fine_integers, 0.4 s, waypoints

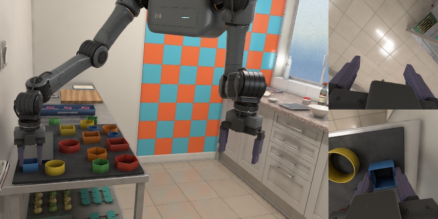R 573 -197 39, 0 0 -100, 87 -50 0, 48. L 274 421 190, 0 0 -100, 0 -100 0, 94. Base. Camera 1080 726 524, -78 -57 -26, -61 79 9
57267,-19691,3870,27155,15730,15,4752,27380,42052,19019,31415,1,0,9400,0,0,0

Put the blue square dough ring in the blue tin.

57277,-19686,4468,27160,15721,-3,4455,27384,42056,19023,31416,1,1,9400,-1,-1,-2
